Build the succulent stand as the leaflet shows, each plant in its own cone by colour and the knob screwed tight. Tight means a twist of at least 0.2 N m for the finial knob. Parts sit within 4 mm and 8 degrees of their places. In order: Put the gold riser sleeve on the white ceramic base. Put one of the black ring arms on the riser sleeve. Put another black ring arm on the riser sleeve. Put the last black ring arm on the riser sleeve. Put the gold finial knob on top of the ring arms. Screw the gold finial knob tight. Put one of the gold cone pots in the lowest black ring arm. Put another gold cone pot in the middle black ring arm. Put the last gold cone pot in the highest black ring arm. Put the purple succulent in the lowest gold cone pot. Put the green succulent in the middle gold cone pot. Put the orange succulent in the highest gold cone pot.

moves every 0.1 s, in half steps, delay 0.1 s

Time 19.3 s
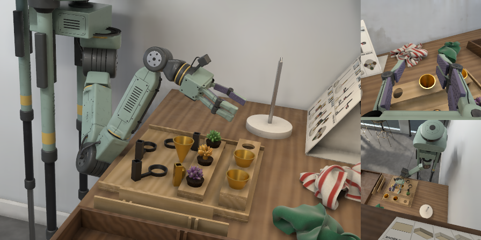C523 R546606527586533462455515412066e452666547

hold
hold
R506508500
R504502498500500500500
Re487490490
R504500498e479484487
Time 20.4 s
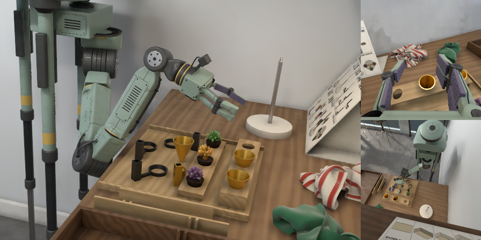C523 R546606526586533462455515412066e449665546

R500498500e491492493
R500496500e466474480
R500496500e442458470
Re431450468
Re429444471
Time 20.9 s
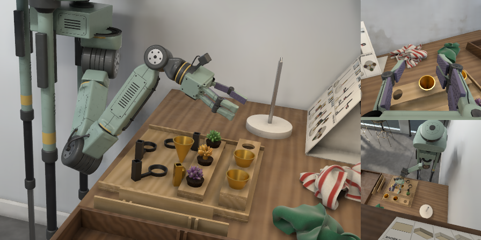C523 R546605526586532461455515412066e443660542

Re430438473
Re432432476
Re433426480
Re436420486
Re439414489
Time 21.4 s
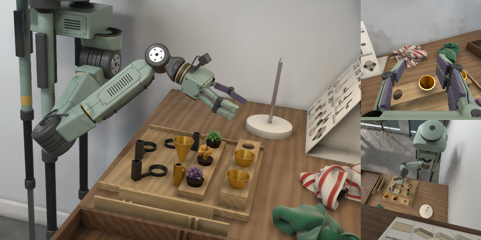C523 R546605526586532461455515412066e425642535

Re441410494
Re447406498
Re452402505
Re458402509
Re464398513
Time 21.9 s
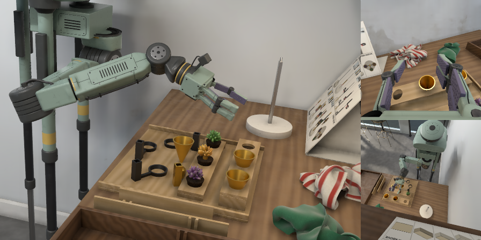C523 R546605526586532461455515412066e410618534

Re473402518
R500500500e482432514
hold
hold
hold
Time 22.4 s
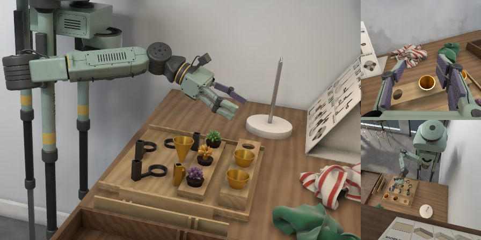C523 R546605526586532461455515412066e404598537

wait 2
R501500502
R502502506503498501500
R503504512504496500500
R504506516506492500500
R507508521509490501500
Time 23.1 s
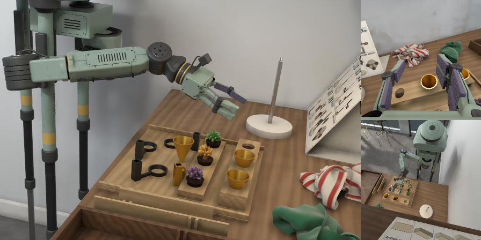C523 R546605528587533464457517411066e404598537

R507508527512488502500
R508508536513486501500
R511506541517484499500
R510502546519482499500
R510496550522480495500e500496500
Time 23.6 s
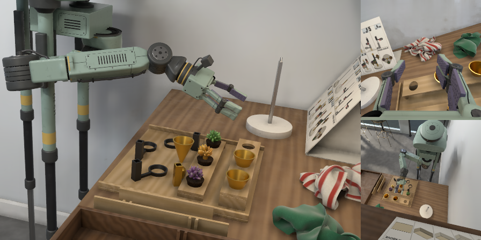C523 R549607537591537480468528410066e405599537

R510492554524478494500
R510486554525478492500e500498500
R510476554528478489500e502498499
R510466554530480488500e502500499
R508458551531482485500e502502499
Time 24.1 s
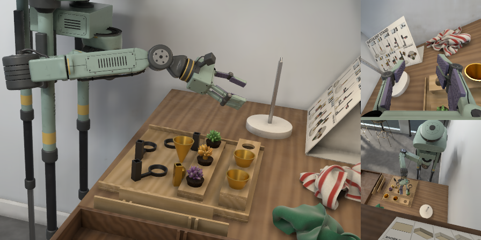C523 R551603551595532506488551415066e404598537

R507450543534484482500e502504499
R506438534534486477500e501504497
R504432524538490476500e501506497
R503430512538494476500e501508497
R503426497539498475500e501508497
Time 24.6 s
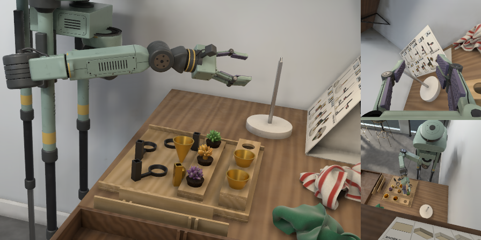C523 R553588561597509524509575435066e405597537

R504428483539504475500
R501432467540508477500
R501438454541512479500
R500446442542518482500e500498500
R499458431542522487500
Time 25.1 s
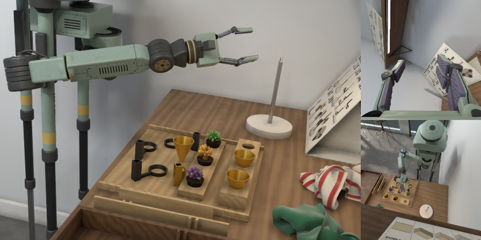C523 R553569553597481516523590464066e405599536

R500472416544526491500e502502499
R499490414542526496500e501506497
R499506418541526500500e501506497
R496518422542526507500e502502499
R493532427540526512500e500500500
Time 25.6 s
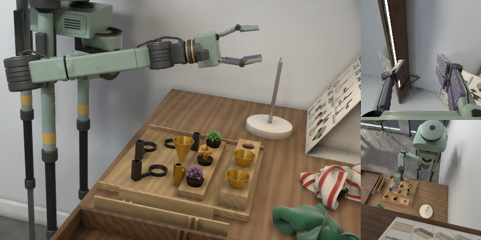C523 R553566532596477485523597495066e406599536

R492546434537524515500e500498500
R492554445536520518500e502498499
R492562454534518520500e502498499
R489568463533516523500e502498499
R489568474530512525500e502496499
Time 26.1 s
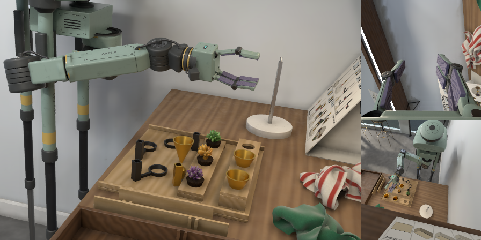C523 R551580516593501462509597524066e406599536

R488566486528510525500e502496499
R486566493528506525500e502496499
R486562502525504524500e502496499
R485556506523502523500e502494499
R486550512520500522500e502496499
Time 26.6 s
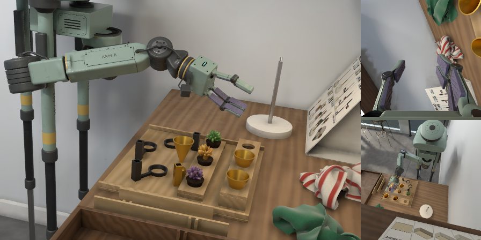C523 R547597514586531460491588547066e406600536

R486546514519498520500
R489538515516498517500e502496499
R489530515512498514500
R491526515512496512500
R493520509510498509500
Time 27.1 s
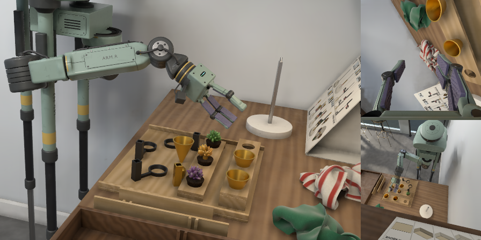C523 R544608518581549467477577559066e406599536

R494512507507498506500
R498506505
hold
hold
hold
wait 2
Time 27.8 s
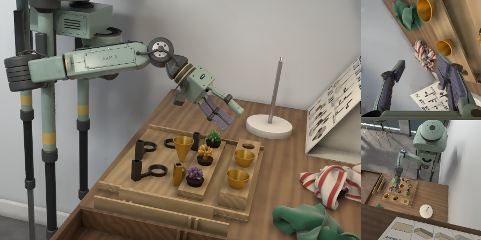C523 R543610519579554471473574562066e406598536

R500494500
hold
hold
hold
R488502496506502504480
R472506490516502506479
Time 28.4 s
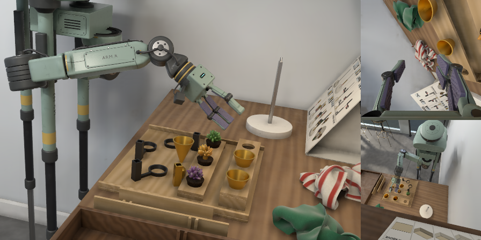C523 R543609519579554471473574562066e406598536

R457514481524504512500
R446524475530506514482
R442526474534506514500
R440524475535504516497
R442522476535504516500
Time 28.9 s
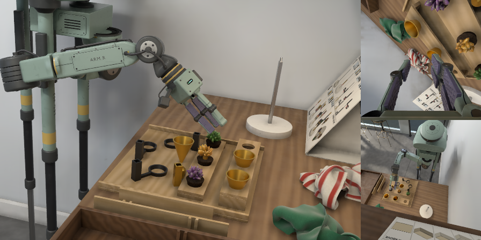C523 R531614514572567481470555578044e401600538

R442524474535506516500e489504505
R439524473535506516500
R440522475533504517500
R440524475533504517503e498500501
R442524474532506515503
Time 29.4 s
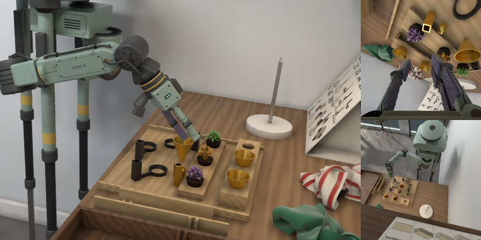C523 R515620507561579502468523592043e399603539

R452518479527506513503
R466512486519504509495
R484506494509500507500
R495502498
hold
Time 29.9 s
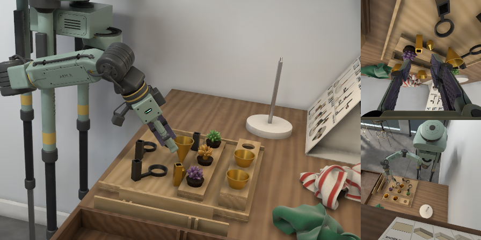C523 R504624503554582517470500595041e399603539

hold
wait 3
R500502500
R500504500
R500504500
hold
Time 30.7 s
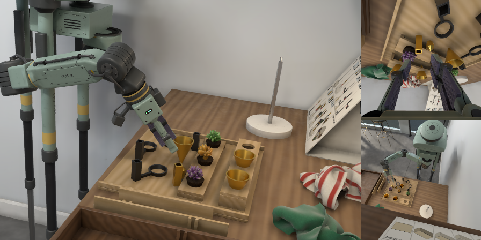C523 R504624503553583517470500595041e399603539

hold
R502510499501504497496
R503522497502506495490e489514505
R505534496503508492500
R507540495502510490500
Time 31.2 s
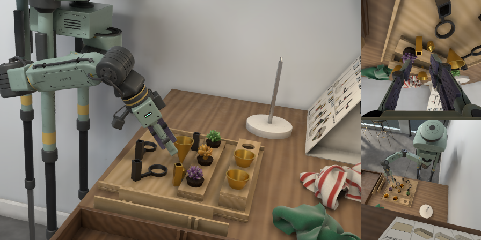C523 R504627502555582516472500596035e398605539

R511544500
R516544502
R519542505499502498500e504518498
R520542507
R518532506
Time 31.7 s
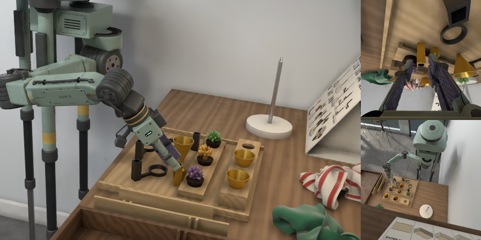C523 R508638502560579514477500597031e397613540

R514522503
R507510501
hold
hold
R500500500
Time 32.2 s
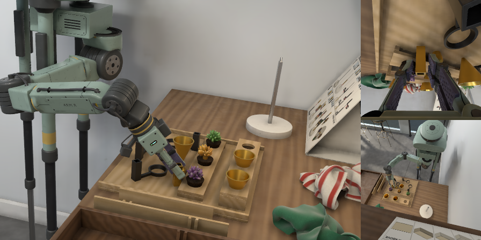C523 R510643503560579514477500597031e398615540

R500500500500500500478
hold
R500500500
hold
hold
hold
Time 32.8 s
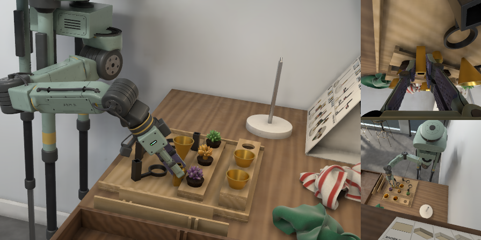C523 R510643503560579514477500597019e398615540

hold
hold
hold
hold
R497480499
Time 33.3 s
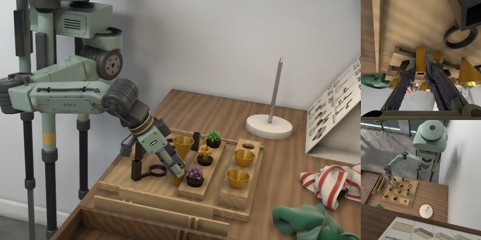C523 R510643503560579514477500597018e398615540

R497458499e502472499
R498430501
R500416504
R508414518500502500500e507450497
R516416532500504500500
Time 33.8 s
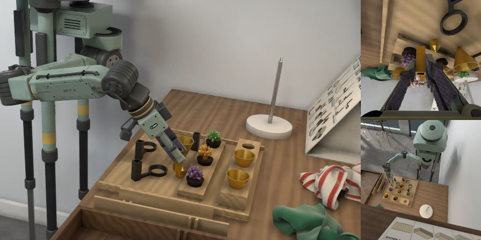C523 R510630504560579514477500597018e399609539

R523418540501506502500e509444501
R528424541500506500500
R543440545500504500500
R555458553502504499500e528460495
R563470558502504499500
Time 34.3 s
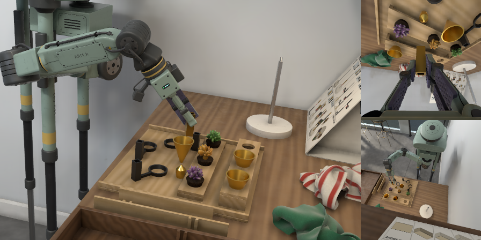C523 R517610514560579511482500598018e403595538

R564470560499504498500
R563466558e539458495
R564462560500504500500
R561464559
R562466561499504498500e549456499
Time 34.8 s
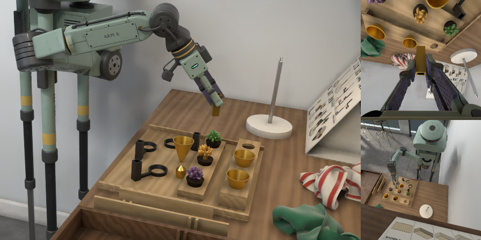C523 R534601530560579509485500599018e413583537

R563466558499504498500e554470495
R563466558e566486488
R563468558502504499500e576502484
R564468560e579496491
R564468560500504500500e585494495
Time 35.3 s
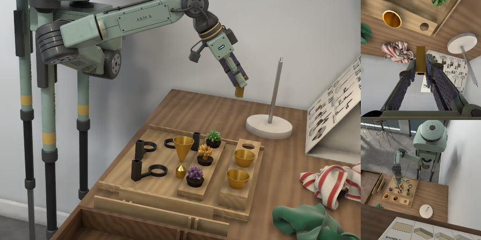C523 R551592546561579507489500599018e430577535

R564466560499504498500e590500497
R564468560499504498500e591502501
R562470561499504498500e594504507
R559470564500504500500
R556474568500504500500e586496519
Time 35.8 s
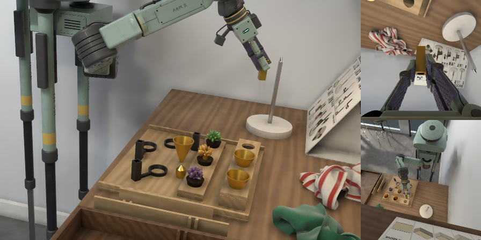C523 R568583562561579505492500600018e454576535

R551476570499504498500e581496523
R550480574499506498500e582500526
R549482577499506498500e587506531
R547484578499506498500e584504535
R536488561
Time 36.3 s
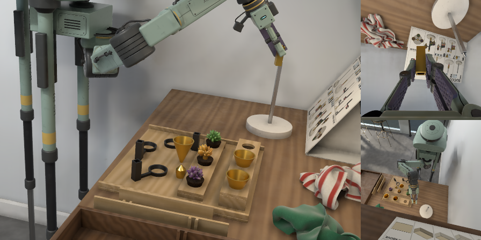C523 R583577581561579502497500600018e478575542

R525488544499502498500
R514492522
R505498507502502499500
hold
hold
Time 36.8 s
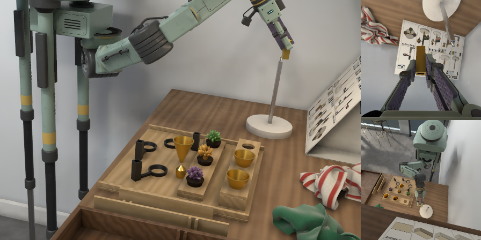C523 R589575591562579500500500600018e487573548

R499500509500498500500
R500504520e515510505
R501506534e528518510
R503506544
R503506549
